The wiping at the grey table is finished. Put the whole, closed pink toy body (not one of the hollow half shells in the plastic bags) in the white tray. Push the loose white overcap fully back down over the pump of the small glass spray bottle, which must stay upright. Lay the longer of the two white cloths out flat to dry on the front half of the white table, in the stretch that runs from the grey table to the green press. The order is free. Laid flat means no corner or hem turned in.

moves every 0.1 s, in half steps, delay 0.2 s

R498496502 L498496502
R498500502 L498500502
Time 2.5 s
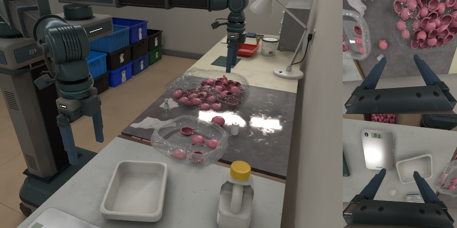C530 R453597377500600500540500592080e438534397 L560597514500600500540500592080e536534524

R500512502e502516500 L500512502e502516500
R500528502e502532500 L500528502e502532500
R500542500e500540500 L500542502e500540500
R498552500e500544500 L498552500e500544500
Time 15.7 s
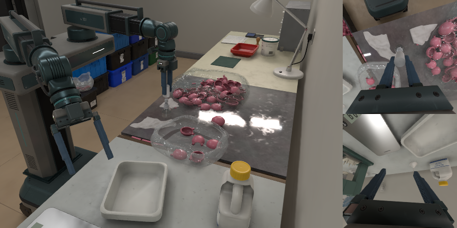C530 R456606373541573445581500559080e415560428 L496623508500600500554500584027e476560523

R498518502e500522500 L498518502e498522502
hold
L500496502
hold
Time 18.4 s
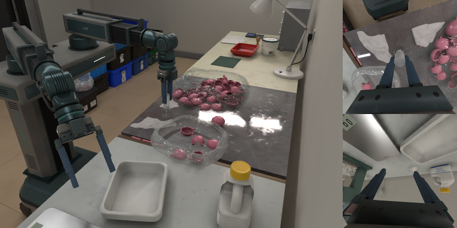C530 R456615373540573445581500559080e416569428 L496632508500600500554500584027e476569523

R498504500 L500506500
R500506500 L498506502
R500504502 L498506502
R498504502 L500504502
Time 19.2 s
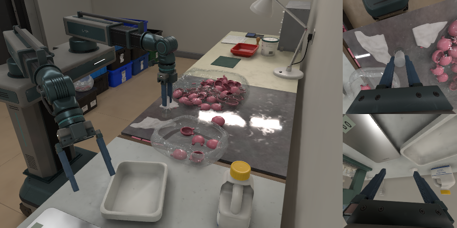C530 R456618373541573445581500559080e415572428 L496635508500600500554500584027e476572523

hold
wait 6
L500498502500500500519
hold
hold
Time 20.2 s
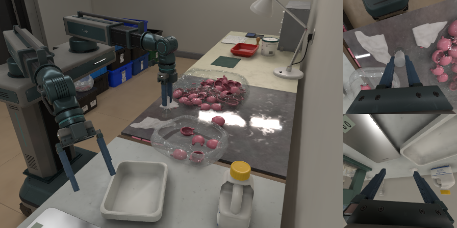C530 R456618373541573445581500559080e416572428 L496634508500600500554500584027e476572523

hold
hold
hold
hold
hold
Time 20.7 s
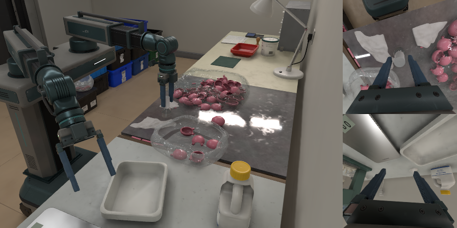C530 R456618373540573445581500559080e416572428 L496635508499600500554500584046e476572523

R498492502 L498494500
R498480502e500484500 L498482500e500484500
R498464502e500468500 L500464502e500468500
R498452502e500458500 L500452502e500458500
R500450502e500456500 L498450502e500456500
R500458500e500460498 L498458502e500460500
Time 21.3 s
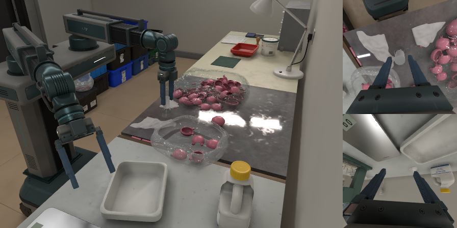C530 R456614373541573445581500559080e415568428 L496631508499600500554500584046e476568522

R498472502e500476500 L500472502e500476500
R498488502 L500490502
hold
hold
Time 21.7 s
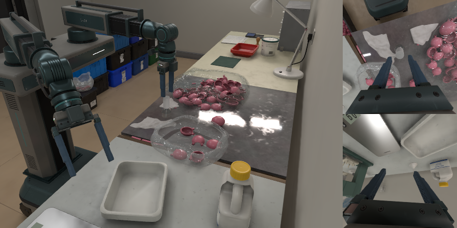C530 R456606373540573445581500559080e415560428 L496623508499600500554500584046e476560522

hold
R516502523502498502490 L499498520500496500500
R535508547506494506500 L499498542500490500500
R551514566507492511500 L499498562500486500500
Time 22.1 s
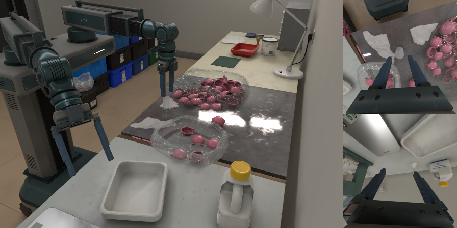C530 R456606373541573445581500559080e415560428 L496623508499600500554500584046e476560523

R560516579507490511500 L499498572500484500500
R564516583509488511500 L500498576500484500500
R564518585511488513500 L500498576500482500500
R564516583511488513500 L500496576500482498500
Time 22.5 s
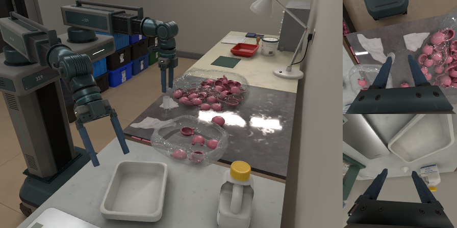C530 R467609386538578451577502564070e425560435 L496623520499600500546500589046e475560533

R566514583509488511500 L498498576500484498500
R564514583509488511500 L498498576500484500500
R564514583511490513500 L498498576500484500500
R564514583511490513500 L498496576502484500500
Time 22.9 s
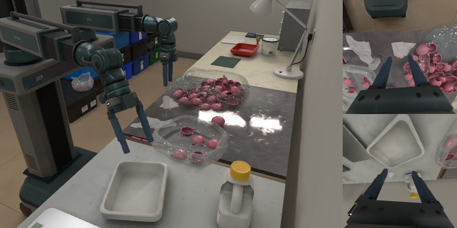C530 R482613405535585460571504570070e439560445 L496623537500600500533500594046e473560548

R564512583511488513500 L496498576502482500500
R562512583509488511500 L497498574500484500500
R564510583509488511500 L496498576500484498500
R564510583511488511500 L494498576502484498500
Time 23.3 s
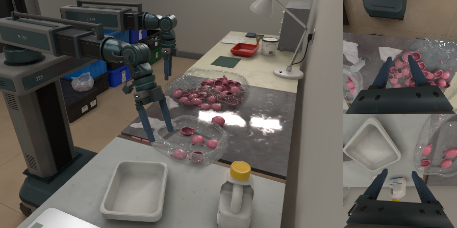C530 R496617423529591469564506576070e455560455 L496623554499600500521500598046e472560561

R564510583511488511500 L494498576502484500500
R564508583509488513500 L494498576500484500500
R564506583509490513500 L495498574500484500500
R564506583511490511500 L493498574502484500500
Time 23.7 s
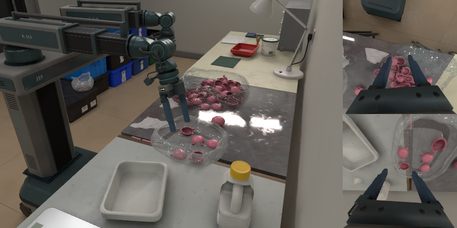C530 R511619442523595478557505582070e472560464 L495623570500600500509500600046e470560574

R564506583511488511500 L492498576502484500500
R564504585509488511500 L492498576502482500500
R564502583509488511500 L492498576500482500500
R562502581511490513500 L490498576500484498500
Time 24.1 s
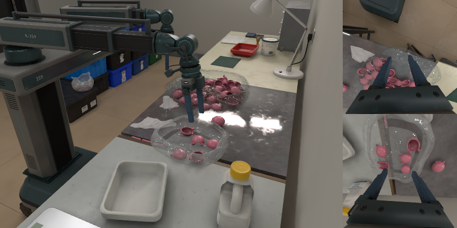C530 R525621460515598486549505587070e491560475 L493623587500600499496501600046e469560587

R562502581511490513500 L491498574502484498500
R559500576509490511500 L489498567502486500500
R551498568507490509500 L490498559502486500500
R538498553508492507500 L491498547502488500500
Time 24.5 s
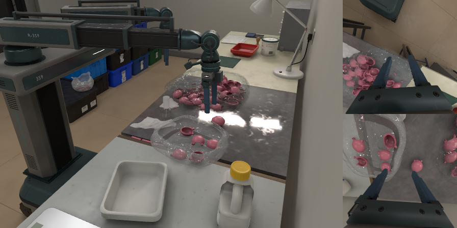C530 R538622476507600493542503590070e510560485 L492623602500600499485501599046e467560600

R527498538506494506500 L493498536500492500500
R515496519 L495498518
R504496506
L498496500
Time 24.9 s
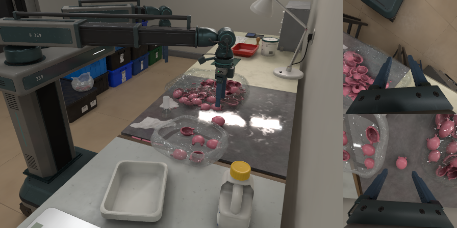C530 R549623491500600499536501593070e523560493 L490623614500600499475501597046e466560608

hold
hold
hold
L496496498
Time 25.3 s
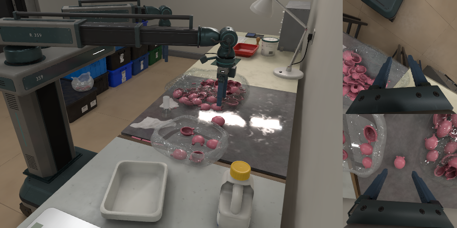C530 R550623492500600500535500594070e524560494 L490623615500600499474501597046e466560609

R496496498 L496496496
hold
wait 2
R498502500 L498502500
R498512500e500516498 L498512500e500516498
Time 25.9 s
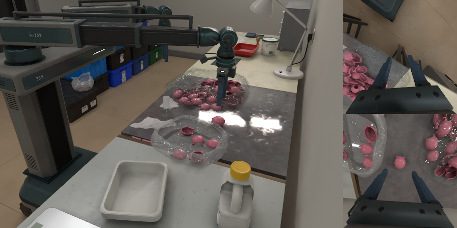C530 R549623492500600500535500594070e524560494 L490623615500600499474500597046e466560608

R498528500e500530498 L498528500e500530498
R498542500e500540498 L498542500e500540498
R498552500e500544498 L498552500e500544498
R498552500e500542498 L496552500e498542498
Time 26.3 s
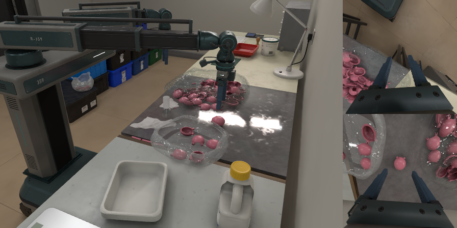C530 R549626492500600500535500594070e524563494 L490626615500600500474500597046e466563608

R498552500e500542498 L496552500e498542498
R498552500e500542498 L498552500e500542498
R498552500e500542498 L498554500e500542498
R498552500e500544498 L498552500e500544498
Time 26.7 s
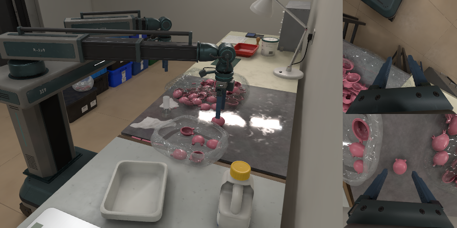C530 R550638492500600500535500594070e524573493 L490637615500600500474500597046e466573608

R498544500e500542498 L498544500e500542498
R498528500e500532498 L498528500e500532498
hold
hold
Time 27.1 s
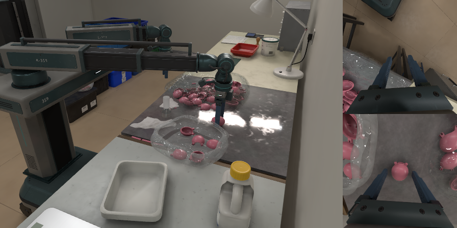C530 R550646492500600500535500594070e524583493 L490646615500600500474500597046e466583608

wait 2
R498498500500500500460
R498498500500500500460
R498498500500500500460
hold
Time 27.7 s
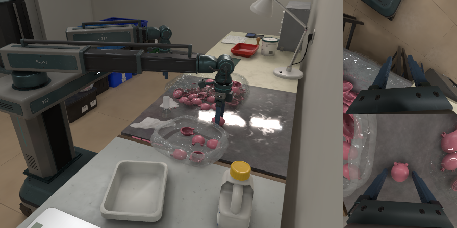C530 R550648492500600500535500594070e524585493 L490648615500600499474501597046e466585608

R498498500500500500460
R498498500500500498460
R498498500500500498490
R498498500500500500490
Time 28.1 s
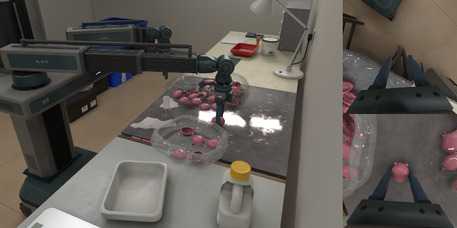C530 R550648492500600500535501594047e524585494 L490648615500600499474501597046e466585608

R498498498500500500490
hold
hold
hold
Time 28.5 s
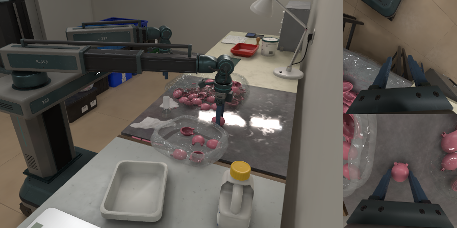C530 R550648491500600500535500594047e524585493 L490648615500600499474501597046e466585608

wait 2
R498494500 L498494500
R498482500e500486500 L498482500e500486498
R498464502e500468500 L498466500e500468498
R498450502e500458500 L498450500e500458498
R498442500e502456498 L498442500e500456498
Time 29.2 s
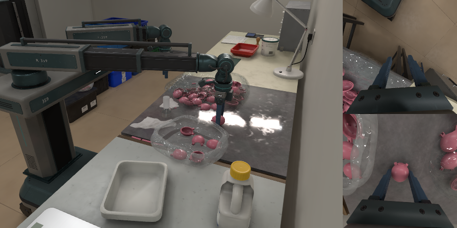C530 R550646491500600500535500594047e524583493 L490645615500600499474500597046e466583608

R498440498e502458498 L498440500e500458498
R498442498e502458498 L498442500e500458498
R498448500e502458498 L498448500e500458498
R498460500e500464500 L498460500e500464498
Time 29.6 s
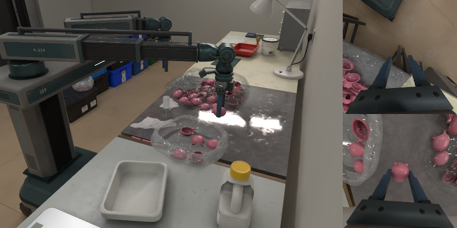C530 R550635491500600500535500594047e524574493 L490635615500600499474500597046e466574608

hold
hold
hold
hold
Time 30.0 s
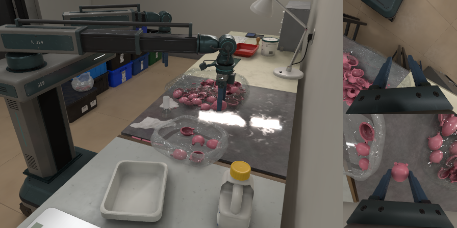C530 R550629491500600500535500594047e524566493 L490629615500600500474500597046e466566608

R482496479
R463496455
R449496436
R441496426
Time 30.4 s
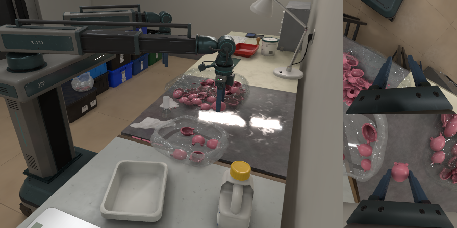C530 R548629490500600499535500593047e523567492 L490629615500600499474501597046e466567608

R436496419
R436496419
R436496419
R438496419
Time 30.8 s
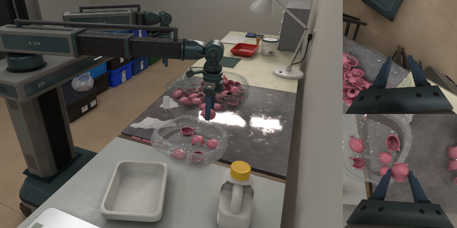C530 R535629472500600500535500594047e511567478 L490629615500600499474501597046e466567608

R438496419
R436498419
R438496419
R436498417
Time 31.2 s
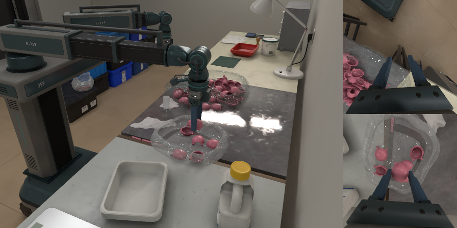C530 R521629453500600500535500594047e498567463 L490629615500600499474501597046e466567608

R438498421
R436498419 L498498500
R438498419
R438496419
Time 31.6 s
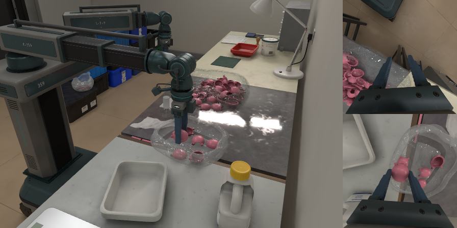C530 R508629435501600500535500594047e485567448 L490629615500600499474501597046e466567608

R438496419
R436496419
R438496419
R440496421
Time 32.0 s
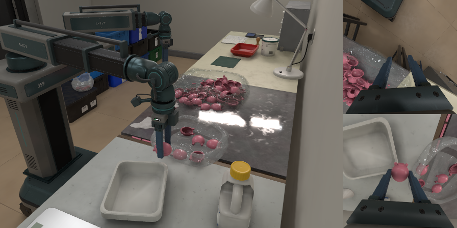C530 R494629417501600500535500594047e474567433 L490629615500600499474501597046e466567608

R443496428
R449496436
R458496447
R469496460
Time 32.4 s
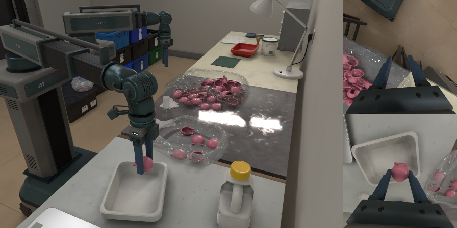C530 R481629400501600500535500594047e463567418 L490629615500600499474501597046e466567608

R483496481
R494496496
hold
hold
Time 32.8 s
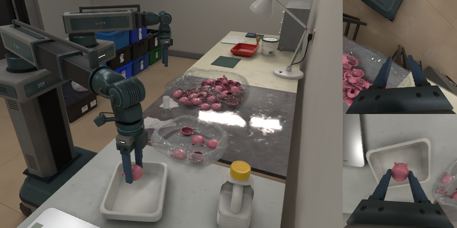C530 R476629393500600500535500594047e457567411 L490629615500600499474500597046e466567608

R498498502
R498506502e502510500 L498508500e500510498
R498522502e502526498 L498524500e500526498
R500538500e502538498 L498540500e500538498
R500548500e502544498 L500550502e500544500
R498552500e502544498 L500554502e500544500
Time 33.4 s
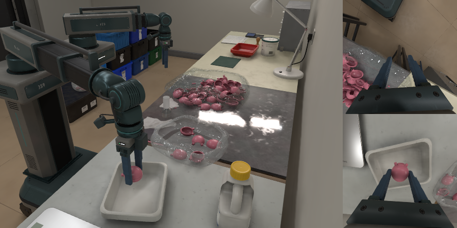C530 R476632393500600500535500594047e457569411 L490632615500600500474500597046e466569608

R498550502e500542500 L498552500e500542498
R498544502e502542498 L498544500e498542498
R498528500e502532498 L498528500e500532500
hold
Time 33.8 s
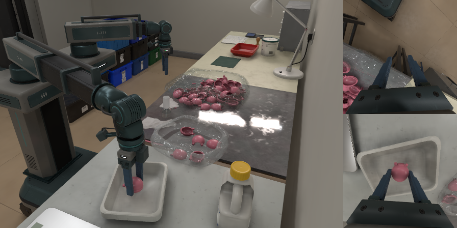C530 R476642393500600500535500594047e457579411 L490642615500600500474500597046e466579608

L498496502
hold
hold
R500498502
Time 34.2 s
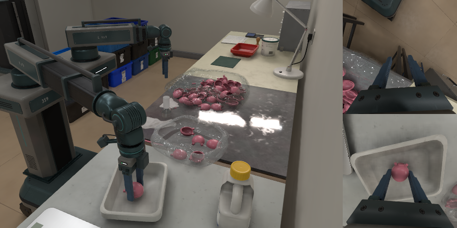C530 R476646393500600500535500594047e457583411 L490646615500600499474500597046e466583608

R500498502500500500516
hold
hold
hold
hold
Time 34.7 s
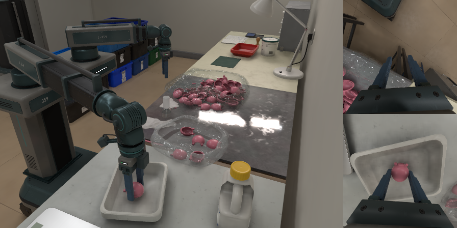C530 R476646393500600500535500594047e457583411 L490646615500600500474500597046e466583608

hold
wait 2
R498494500 L498494500
R498482500e500484498 L500482500e500484498
R498466500e500468498 L500466500e500468498
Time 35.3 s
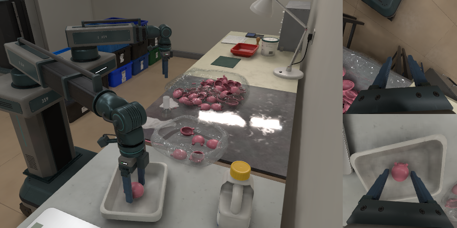C530 R476646393500600500535500594063e457583411 L490646615500600499474500597046e466583608

R498452500e500460498 L498452502e500460498
R498440502e502456500 L498442502e498456500
R498440502e502456500 L498440500e500456498
R500440500e502458498 L498442500e500458498
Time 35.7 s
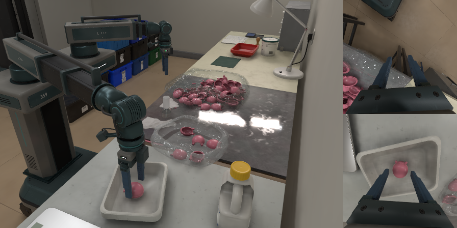C530 R476640393500600500535500594063e457577410 L490640615500600500474500597046e466577608

R500442500e502456498 L498442500e500456498
R498444502e500458498 L498444502e500458500
R498452502e500458500 L500452502e500458500
R498468500e502470498 L500468500e500470498
